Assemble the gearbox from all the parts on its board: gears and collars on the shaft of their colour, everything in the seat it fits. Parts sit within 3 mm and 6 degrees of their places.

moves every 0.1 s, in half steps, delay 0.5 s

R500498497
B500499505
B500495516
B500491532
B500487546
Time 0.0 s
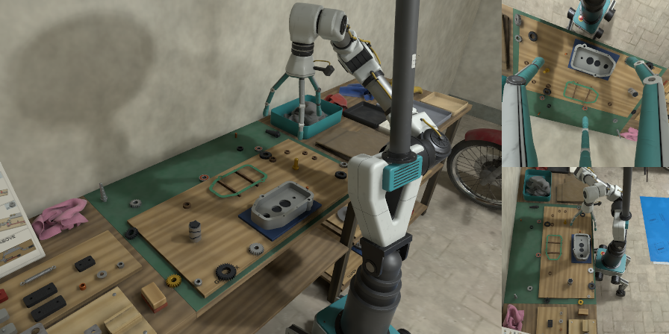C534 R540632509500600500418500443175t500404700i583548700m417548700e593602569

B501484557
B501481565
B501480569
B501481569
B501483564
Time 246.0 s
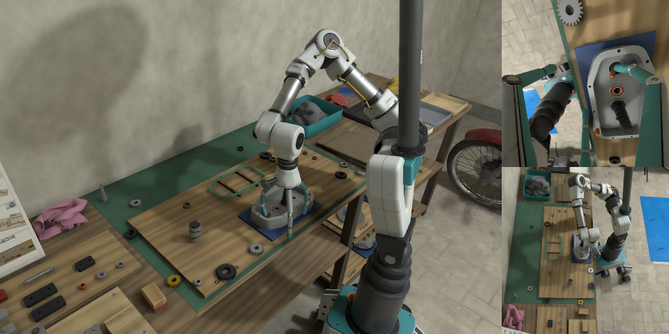C534 R537704478506600497492504600129t500429699i562536699m438536699e563593554

Ri497499500
hold
hold
hold
hold
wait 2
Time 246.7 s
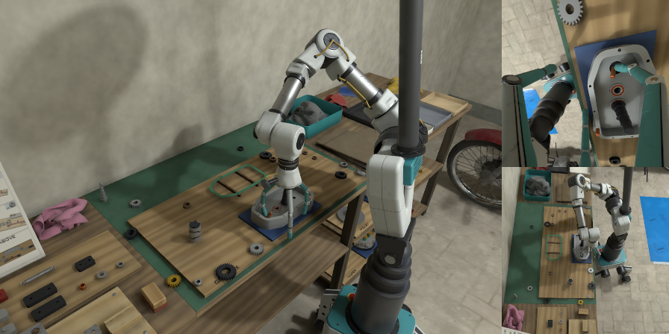C534 R538704478505600497492504600130t500429699i563536699m438536699e564593554

hold
Ri497500500
hold
Ri497499501
R501500496
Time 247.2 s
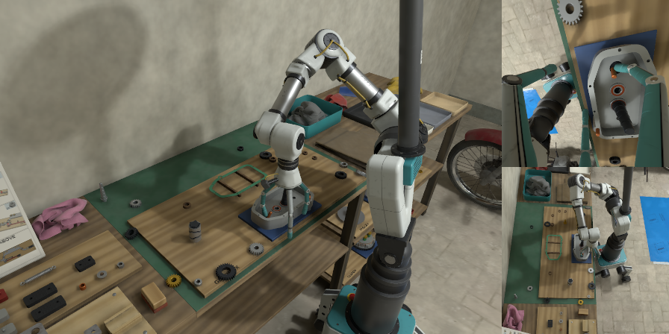C534 R538704478506600497492504600129t500429699i562536699m438536699e563593554

hold
R500502494
hold
hold
hold
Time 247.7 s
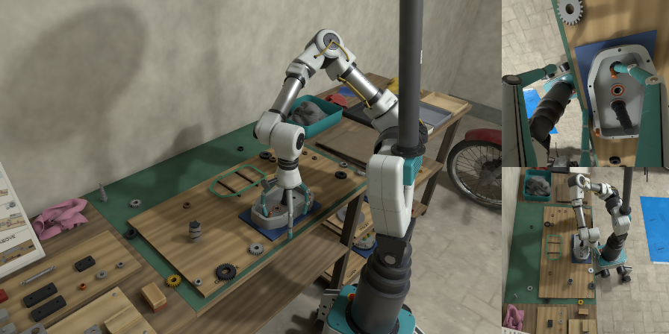C534 R538704478506600497492504600129t500429699i561536699m438536699e563593554

R503500497
hold
Ri498499500
hold
hold
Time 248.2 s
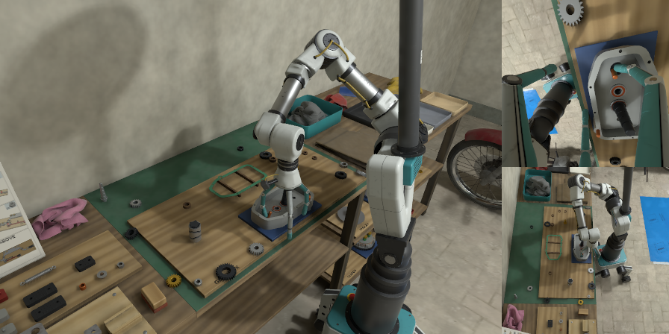C534 R537705477506600497492504600129t500429699i561536700m438536699e563593554

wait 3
R500500497
Ri498500499
hold
Ri498500500
R501500499
hold
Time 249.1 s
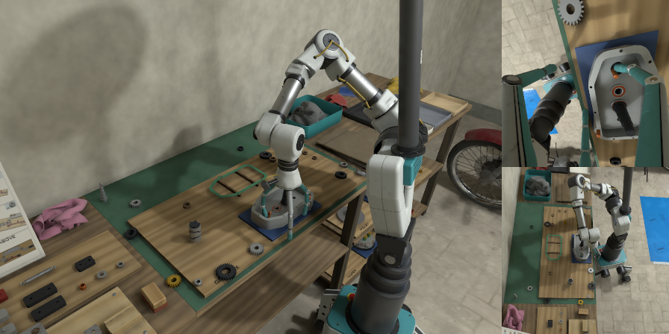C534 R538705477506600497492504600129t500429699i562535700m438536699e563593554

hold
hold
hold
R501500496
Ri498500501
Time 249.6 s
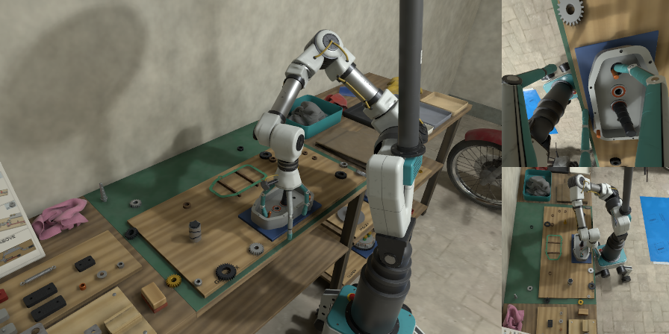C534 R538705477506600497492504600129t500429699i561536699m438536699e563593554

R503500497
R501500499
hold
R501500499i497499500
hold
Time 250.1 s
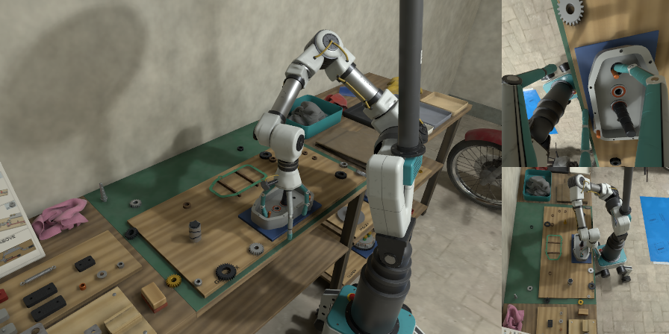C534 R538705477506600497492504600129t500429699i562536699m438536699e563593554

hold
hold
hold
R500498497i497499501
hold
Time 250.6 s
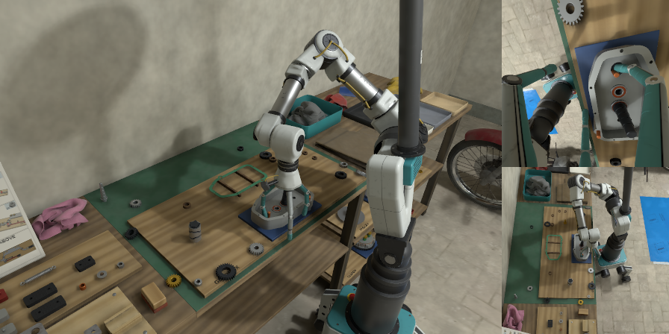C534 R538705477506600497492504600129t500429699i562536700m438536699e563593554

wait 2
R499500496
R497500497
Ri498500500
R499500499
R500500500
Ri500500499
R499498501
Ri501501499
Ri501501500
hold
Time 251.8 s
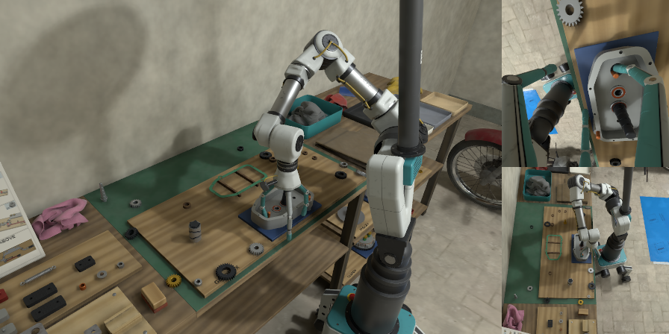C534 R537705477506600497492504600128t500429699i560535700m438536699e563593554

hold
R500498497
R499498496
hold
R496496496
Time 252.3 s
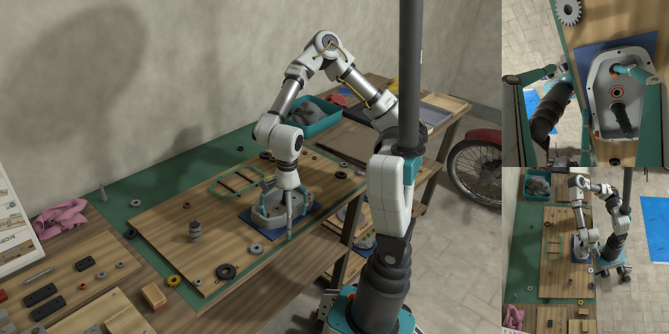C534 R537705478506600497492504600129t500429699i561536699m438536699e563594554

hold
R497496497
R497494497
Ri501500500
R497494497
R499494496i502500500
R499494496
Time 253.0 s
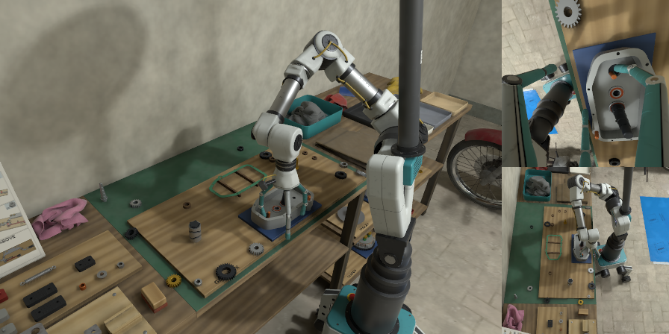C534 R536705477506600497492504600129t500429699i561536699m438536699e562594554

hold
R497494497
R496492499i503500500
R493486499
R493482499i501500500
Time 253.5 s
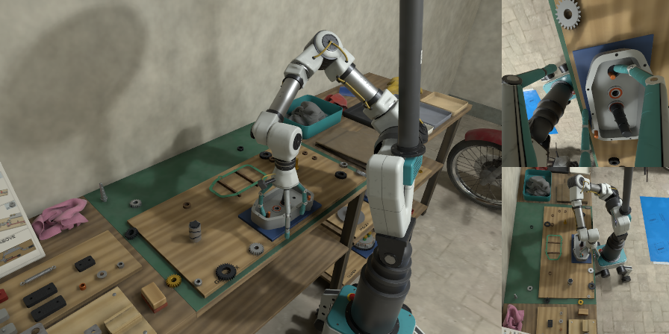C534 R536704477506600497493504600128t500429699i560536699m438536699e563594554

R494480497i499500500
R497478497e506492500
R497478497e507492501
R499476499t500504500i497499500m503498500e508492503
R497480500500502500500t500503501i497498501
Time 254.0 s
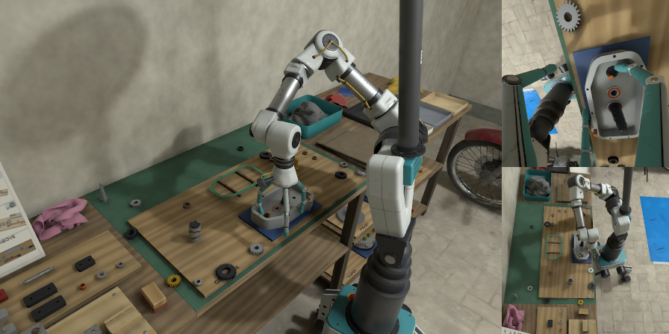C534 R535703477506600497492504600130t500429699i563536699m438536699e563593554

R494482503501504501500t500507501i491495501m509495501
R490486504501506501500t500505500i496498500m504498500
R487488507503508503500t500509499i494497499m506497500
R483492511503510503500t500511500i492495500m508495500
R483494514503512503500t500512500i490494500m510494500
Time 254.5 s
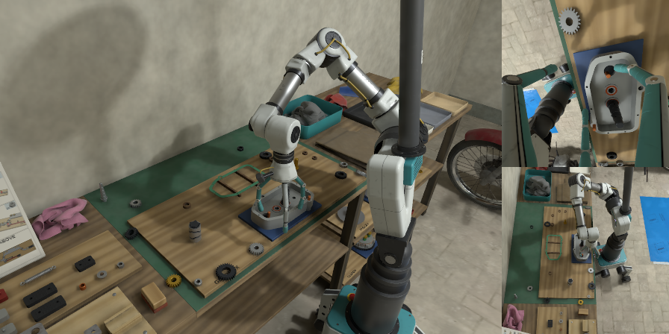C534 R534698477506600497493504600125t500432699i561535699m440535699e564592554

R483494514501512504500t500512500i490494500m510494500
R483494511503512506500t500512500i490494500m510494500
R483492511503512506500t500512500i490494500m510494500
R484494510504510504500t500512500i490494500m510494500
R486496509503510503500t500512500i489494500m511494500
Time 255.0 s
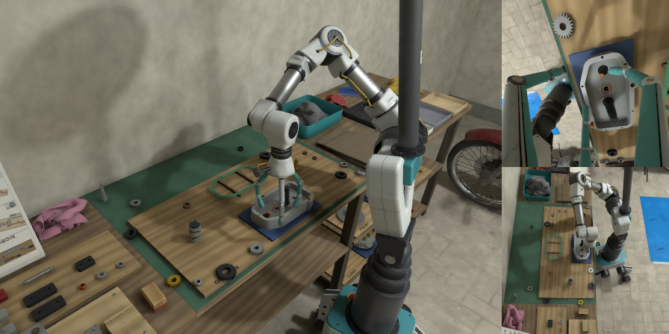C534 R531696479504600498498502600099t500446700i549528700m451528700e566590555

R486502509503508503500t500512500i489494500m511494500
R489506506t500512500i489494500m511494500
R492512506t500511500i489494500m511494500
R494516506500502500500t500505500i490494500m510494500
R494516506t500505500i495497500m505497500
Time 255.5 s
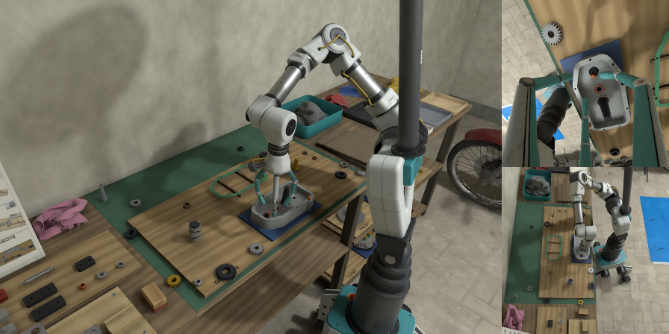C534 R527695483501600499506501600060t500466700i533519700m467519700e567589555

R496514504t500502499i499499499
R497510503t500507498i494496498m506497498
R500506503t500501500i498499500m502499500
Rt500502500i497498499m504498499e500498500
Rt500498501i501501501m498501501
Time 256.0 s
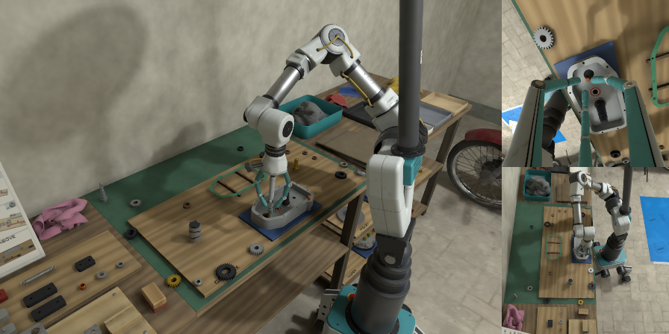C534 R525697485500600500510500600023t500482700i516509700m485509700e567589555

R500498497
hold
Rt500499500
hold
hold
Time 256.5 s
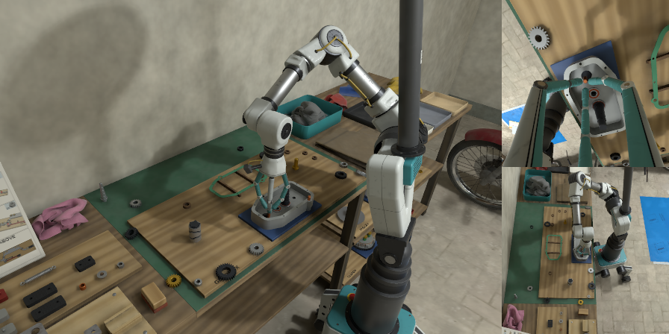C534 R524699486500600500510500600013t500487699i512507698m489507699e566590556

R501500496
R501502496
R500506497
R500508497
R500510500
R500510500
R500510500
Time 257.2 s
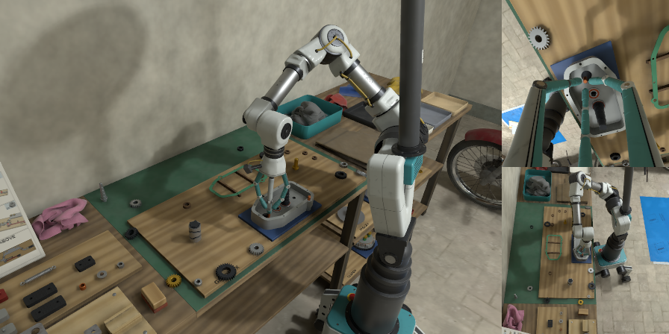C534 R524699486500600500510500600017t500485699i513508700m487508700e566589555

R500508497
R500508497
R501508496
R503508497
R503506497
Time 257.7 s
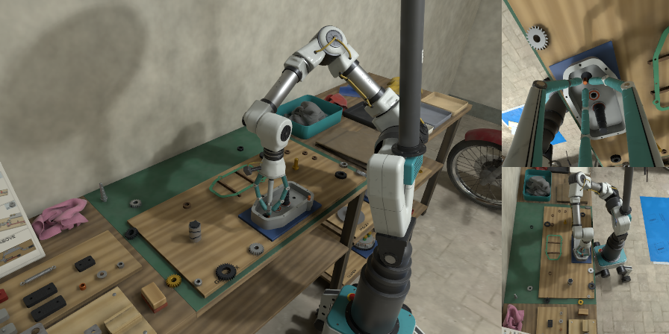C534 R524701486500600500510500600017t500485699i513508700m487508700e566590555

hold
hold
hold
R500500497
hold
